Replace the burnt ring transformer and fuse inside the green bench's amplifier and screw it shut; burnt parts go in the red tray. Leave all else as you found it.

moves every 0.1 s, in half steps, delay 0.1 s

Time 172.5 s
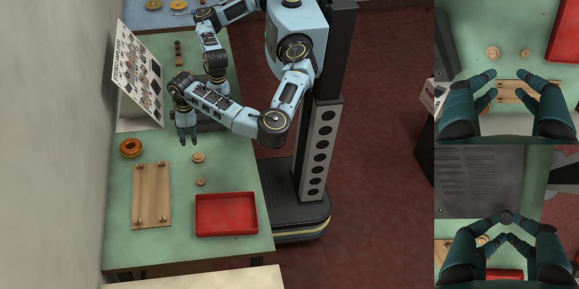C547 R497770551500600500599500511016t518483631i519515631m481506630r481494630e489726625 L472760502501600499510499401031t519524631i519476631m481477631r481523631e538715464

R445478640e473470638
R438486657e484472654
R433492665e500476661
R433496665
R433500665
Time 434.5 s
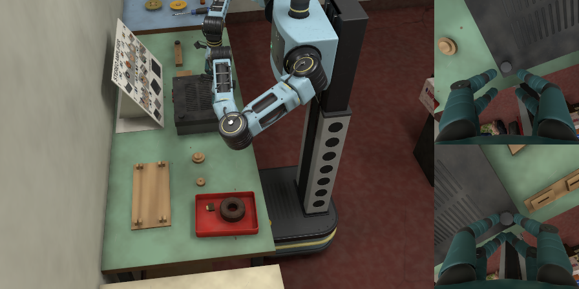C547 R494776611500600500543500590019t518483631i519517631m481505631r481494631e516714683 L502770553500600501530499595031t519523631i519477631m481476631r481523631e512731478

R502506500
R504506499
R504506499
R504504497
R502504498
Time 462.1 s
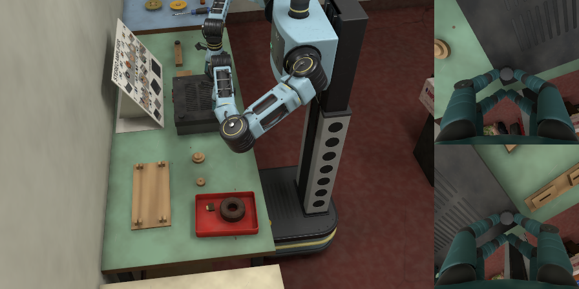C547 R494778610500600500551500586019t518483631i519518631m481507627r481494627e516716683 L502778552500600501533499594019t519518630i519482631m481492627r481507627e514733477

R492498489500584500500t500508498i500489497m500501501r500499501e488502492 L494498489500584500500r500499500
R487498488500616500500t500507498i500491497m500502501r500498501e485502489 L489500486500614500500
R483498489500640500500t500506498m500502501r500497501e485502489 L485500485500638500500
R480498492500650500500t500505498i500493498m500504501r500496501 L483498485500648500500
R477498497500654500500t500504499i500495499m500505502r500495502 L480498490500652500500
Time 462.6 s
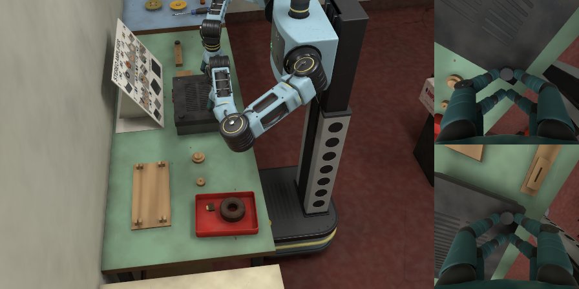C547 R492778609500600500593500537019t519483631i519518631m481509628r481491628e514716681 L500778549501600501584499554019t519517630i519482631m481492627r481507627e514729475

R478498502500654500500 L476500495500652500500
R479500506500654500500t500506498i500492497m500499500r500501500 L478500500500654500500e488470502
R480500512500656500500i500491497 L479500506500654500500
R485500515502656500500i500492497m500498499r500502499 L480500510500654500500
R488500519502656500500m500500499 L483500516500654500500
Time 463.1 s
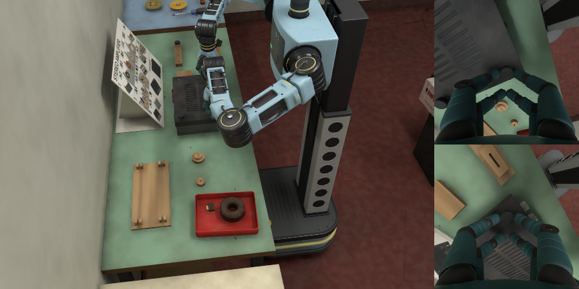C547 R488778610500600499578499437019t518483631i519518631m481511629r481490629e514718681 L495778549501600500589499454019t519517630i519482631m481492627r481507627e512724475

R494498522500656500500t500505499i500493498m500501500r500499500e514498509 L488500519500654500500
R499498523500656502500r500499500e517496513 L492500522500654500500
R505498524500654502500t500507498i500491497m500499500r500501500e519494514 L499500523500654500500
R509498523500654500500e522496516 L502498522500654500500
R512498520500654500500t501507498i500492498e519496512 L507498523500652500500
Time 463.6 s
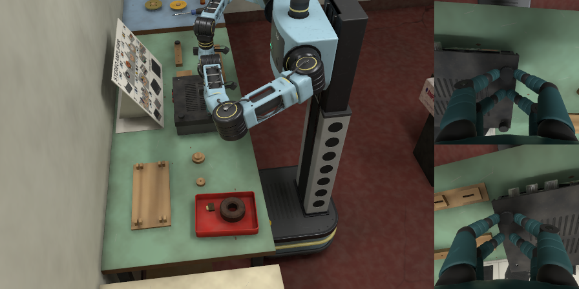C547 R487778613500600500493500400020t518483632i519518631m481511629r481489629e517718683 L492779552501600499515499401019t519517630i519482631m481492627r481507627e509720478

R516498517500656500500t501506498i500493498m500501500r500499500 L512500520500652500500
R521498514500656500500t501505498i500494498r500498500 L518500517502654500500
R524498509500656500500t500504499i500495499m500503501r500497501 L521500514502654500500e491480514
R526498505500656500500m500503501r500497501 L522500510500654500500
R526498499500656500500t500506498i500492497m500499500r500501500 L526500505500654500500
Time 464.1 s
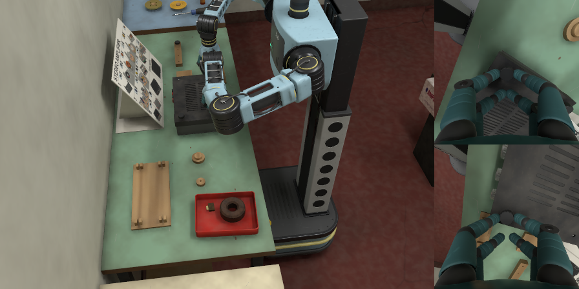C547 R490778616500600500406500467020t518483631i519519631m481512629r481489629e521717686 L494779557500600499415499447019t519517630i519482631m481492627r481507627e506717482

R525498495500656500500t500507498i500491497r500503499 L527500501500654500500
R525498491500656500500t500506498r500503499 L525500495500654500500
R522496485500654500500r500501499e498502498 L525500491500652500500
R519496482500654500500i500493498m500501500r500499500 L523500485500652500500
R514498479500656500500t500505498i500494498 L521500481500652500500
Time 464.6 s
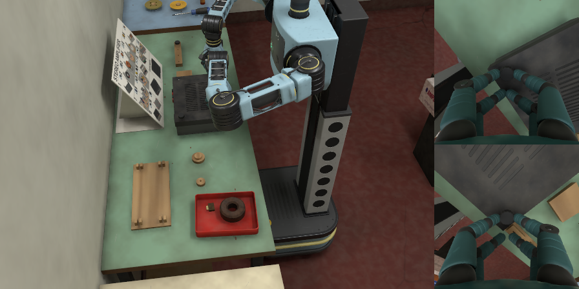C547 R493778615500600500425500566020t518483631i519518631m481511629r481490629e523718687 L499779558499600499412499547019t519518630i519482631m481492627r481507627e506714482

R512498477500648500500r500498501 L516500480500646500500
R507498482500610500500i500493498r500499500 L511500483500608500500
Rt501508497i500490497m500497499r500503499
Rt501509497i500488496m500494498r500506498
Rt501510497i500487496m500493498r500506498
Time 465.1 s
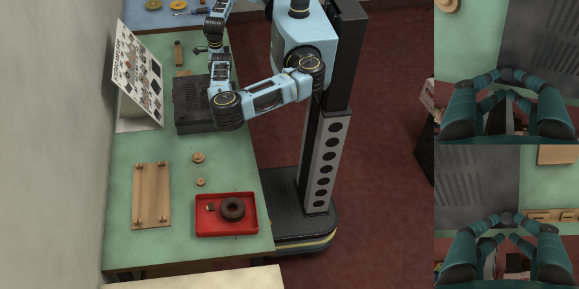C547 R495778613501600500493500600019t518483631i519518631m481511629r481490629e521720685 L502779555499600501469499595019t519518630i519483631m481492627r481507627e507711480

Ri500487495m500496498 L504498497500502500500
Rt500509497i500489496m500499500r500501500
Rt500507498i500492497m500502501r500498501
Rt500505499i500495499 Lt500494499i500509497m500501500
Rt500502500i500498500m500501500r500499500 L502498498500498500500t500498500i500503499m500501500
R502500500500498502500t500499500i500501500 Lt500501500i500499500m500499500r500501500
R500500500500494502500t500497500i500503500m500502500r500498500 L500498500500494500500t500503499i500496500m500497500r500503500
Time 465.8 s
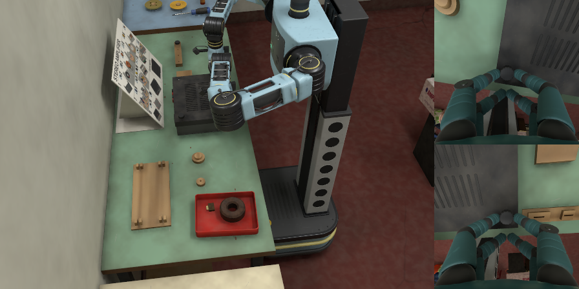C547 R495778613500600500495500600020t518482632i519518631m481509628r481492628e521720685 L502778555499600501471499596020t519518631i519483631m481492627r481507627e507711479

R500500500500484500500t500495500i500505500m500504500r500496500 L500498502500484500500t500504499i500495500m500495500r500505500
R497500507500444500500t500494499i500506499m500510501r500489501 L497498507500444500500e496500509
R497498515500400500500t500497499i500503499m500511502r500488502 L493498514500400500500t500501500m500493501r500508502
R494498520500364500500m500510502r500490502e513484512 L487498515500364500500t500500501m500492503r500510503
R489498518500348500500r500493502e508482509 L483498516500348500500t500501501m500491503r500510503
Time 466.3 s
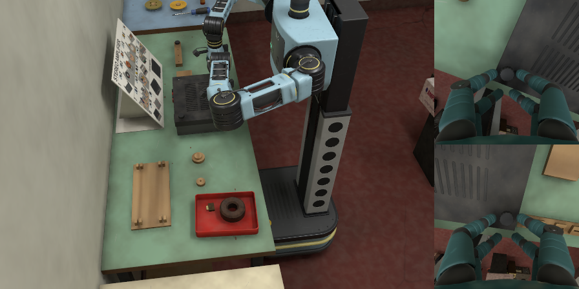C547 R494778614500600500462500593032t518476631i519524631m481518629r481482629e521720685 L501778556499600500441499581029t519523630i519477631m481486628r481513628e506712480

R485500515500342500500m500504501 L480500510500342500500i500499500r500508502
R482500510500340500500 L479500506500342502500m500495501
R479500506500338502500 L478498500500342502500m500497501r500503501
R478500500500338502500 L477498497500342502500e502512500
R478500494500338502500r500499500 L480500492500340500500e505514493
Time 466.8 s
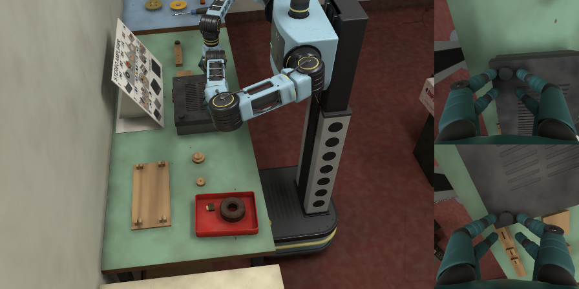C547 R491779616500600500401500510031t518476631i519524631m481523631r481477631e522717687 L496778558499600499401499487031t519523631i519477631m481477631r481523631e506715482

R480498490500338500500 L481500486500340500500e506512491
R481498486500340500500 L486500480500340500500e509512484
R482496481500340500500 L489498476500340500500
R487498478500340500500 L495498475500340502500
R493498475500338502500e471498479 L499500474500340502500
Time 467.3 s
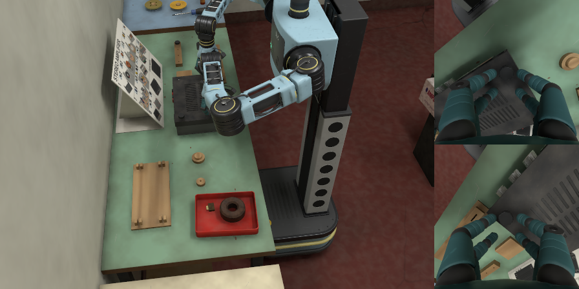C547 R487778614500600500446500416031t518476631i519524631m481523631r481476631e519718684 L492778554501600499466499406031t519523631i519476631m481477631r481523631e507717481

R499498474500338502500 L505500474500340500500
R503498473500338502500 L509500476500340500500
R509498474500340500500 L514500477500342500500e516516478
R514498477500340500500 L518498480500342500500
R518500480500340500500 L523500485500342500500
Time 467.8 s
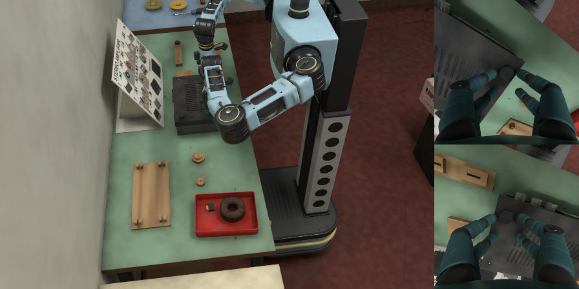C547 R487778610500600500551500414031t518476631i519524631m481523631r481476631e515718681 L494778549501600500568499427031t519523631i519476631m481477631r481523631e510721476

R523500485500340500500 L527500490500340500500
R526498489500340500500 L527500494500340500500
R527498494500340502500 L527500501500340500500e510524498
R529498500500338502500 L526500505500340500500e507524503
R528498507500338500500 L525500511500340500500e504526509
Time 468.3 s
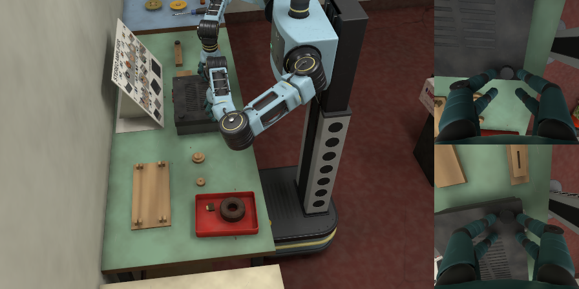C547 R490778608500600500600500495031t518476631i519524631m481523631r481476631e513718680 L498778548501600501599499516031t519523631i519476631m481477631r481523631e513726474

R525498511500338500500 L522498516500340500500e502530518
R521498514500348500500 L520498518500348500500e502532520
R515498511500388500500 L513498514500388500500
hold
hold
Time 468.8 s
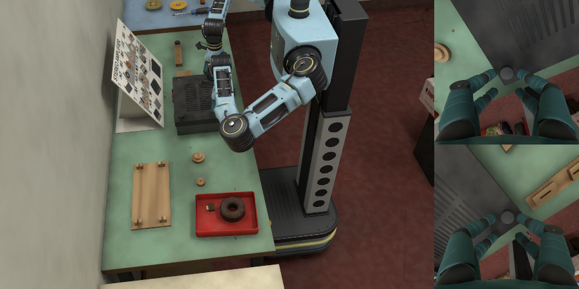C547 R494778610500600500551500586031t518476631i519524631m481523631r481476631e516716683 L502778552500600501533499595031t519523631i519476631m481477631r481523631e514731476

hold
L502500500
hold
Rt500504500i500496500m500496500r500505500 Lt500495500i500504500m500505500r500495500
R502500500 L502500500
R504502499500502500500t500504500m500496500 L502502500498502500500t500495500i500504500m500505500
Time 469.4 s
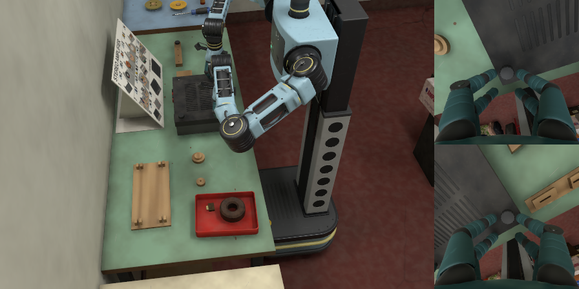C547 R494778610500600500545500589028t518478631i519522631m481522631r481478631e516716683 L502778552500600501526499596027t519521631i519478631m481479631r481521631e514732477

Rt500504500i500496500m500496500r500505500 Lt500496500i500504500m500504500r500496500
R502502500500504500500t501500500i500499500m500499500r500501500 L502500498500504502500t500499500i500501500m500501500r500499500
R502500500t500503499i500495498m500495498r500505498 L502500498500504502500t500496498i500505498m500506498r500495498
R502500500500504500500t500506497i500490496m500490496r500510496 L502500498500504500500t500493497i500511496m500511496r500489496
R502498498500508500500t500509497i500485495m500486495r500514495 L502500498500508500500t500490496i500516494m500515494r500485494
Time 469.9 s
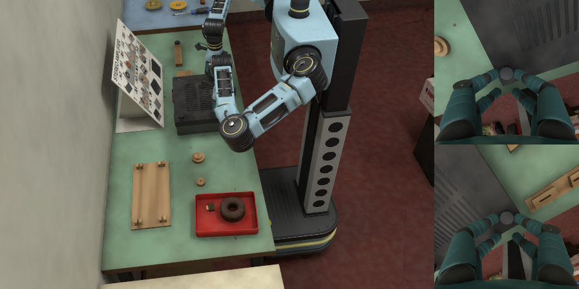C547 R494779611500600500547500588021t519482630i519519630m481516630r481484630e516716683 L502778552499600501528499596020t519518631i519481631m481484630r481516630e514732477

R500498498500516500500 L499500496500516500500i500514495
R499498494500530502500t500509497i500485495m500492497r500508497 L499500494500530500500t500489497i500515495
R496498493500550502500t500510497 L496500491500550500500
R492498489500584500500r500505498e485498489 L493500487500584500500
R485498489500616500500i500485495 L489500484500616500500
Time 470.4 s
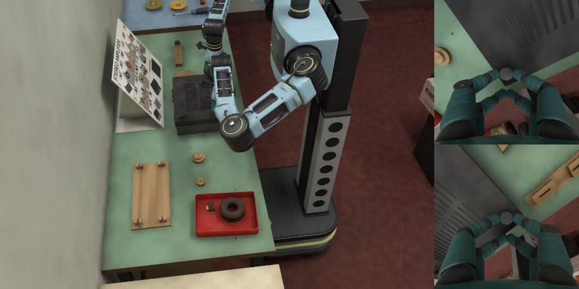C547 R494779610500600500563500578018t519483630i519517630m481507627r481494627e516716683 L502779552500600501546499589018t519517631i519482630m481494627r481507627e514731477

R482498489500640500500 L484500483500640500500e497468484
R478498492500650500500 L481500486500650500500e495466487
R477500497500656500500 L478500490500656500500e493466493
R476500503500656500500 L477500497500656500500e491472498
R477500507500656500500 L476500503500656500500t500490497i500514495m500504499r500496499e489474504
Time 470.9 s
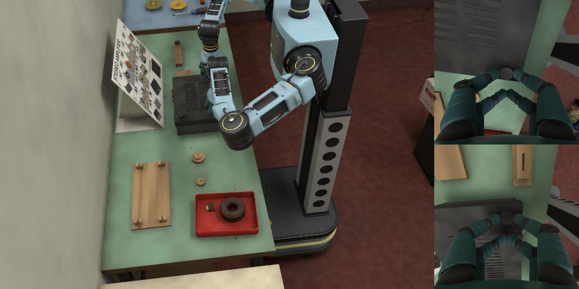C547 R490779609500600500600500494018t518483630i519518630m481507627r481494627e513717681 L498779548501600501599499514018t519517631i519482630m481494627r481507627e513726474

R480500512500656500500 L477498507500656500500e487478509
R485500515500656500500 L480498512500656500500e484476513
R489498518500656500500 L483498516500656500500t500491497i500513496m500502499r500498499
R494498522500656500500 L488498521500656500500t500493497i500511496m500501499r500499499
R499498523500656500500 L492500522500656500500i500509497m500499500r500501500
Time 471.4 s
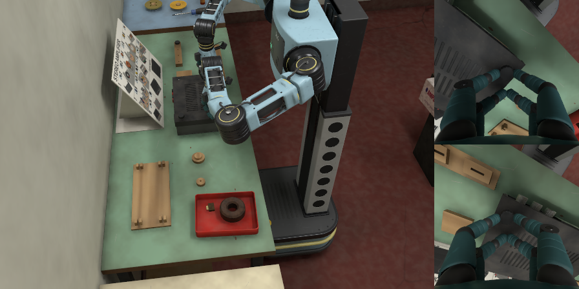C547 R487779611500600500543500410018t519483630i519517630m481507627r481494627e514718681 L493779550501600500560499420018t519517631i519482630m481494628r481507627e510721476

R503498526500658500500 L497500523500656500500t500494499i500508498m500499501r500501501
R509498525500656500500 L503500524500656500500e484482524
R513498522500656500500 L509500523500656500500t500491497i500512496m500503499r500497499e486482521
R516498519502656500500t500510497i499484494m500495498r500505498 L512500520500656500500t500492497i500511496m500502499r500498499e488480519
R519500514502656500500 L518502517500658500500t500494498i500509498m500499501r500501501e491486514
